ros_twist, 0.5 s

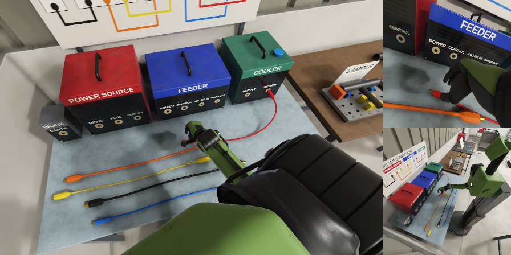R 460 -251 60, 19 18 -96, 87 -48 9, 29, tips 15 25 124, 24 69 125, 6 69 126, -10 41 66. Base. Head -33 58. Camera 108 -38 800, 44 -29 -85, -55 -84 0

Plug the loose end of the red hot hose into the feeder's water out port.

twist: {linear: {x: 0.003, y: -0.002, z: -0.079}, angular: {x: 0.00, y: 0.07, z: 0.01}}
gripper: {position: 0.029}
thumb: {thumb_x: 0.000, thumb_y: 0.000, thumb_z: 0.000}
index: {index_x: 0.000, index_y: 0.000, index_z: 0.000}
middle: {middle_x: 0.000, middle_y: 0.000, middle_z: 0.000}
ring: {ring_x: 0.000, ring_y: 0.000, ring_z: 0.000}
cmd_vel: {linear: {x: 0.000, y: 0.000}, angular: {z: 0.000}}
head: {pan: 0.00, tilt: 0.00}
